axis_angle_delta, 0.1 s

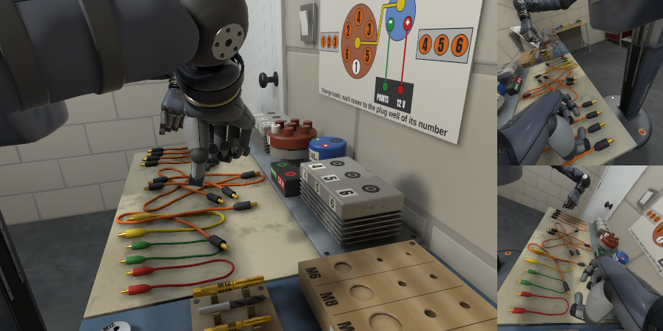R 390 -309 144, -16 6 -98, 34 94 0, 11, tips 17 28 106, 17 66 108, 6 43 74, -10 40 66, -21 39 59. L 309 233 66, -38 -1 -93, 2 100 -2, 12, tips 17 -28 106, 18 -66 108, 6 -44 74, -10 -40 66, -22 -39 59. Base. Camera 372 -721 321, 18 91 -37, 98 -21 -6

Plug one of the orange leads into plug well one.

right position: 0.0 0.0 0.0; gripper: 1.2; thumb: 0.0 0.0 0.0; index: 0.0 0.0 0.0; middle: 0.0 0.0 0.0; ring: 0.0 0.0 0.0; little: 0.0 0.0 0.0
left position: -1.9 2.5 -1.4; rotation: -0.65 0.76 0.05 6.3; gripper: 1.2; thumb: 0.0 0.0 0.0; index: -0.1 0.0 -0.1; middle: 0.0 0.0 0.0; ring: 0.0 0.0 0.0; little: 0.0 0.0 0.0
base: 0.0 0.0 0.0
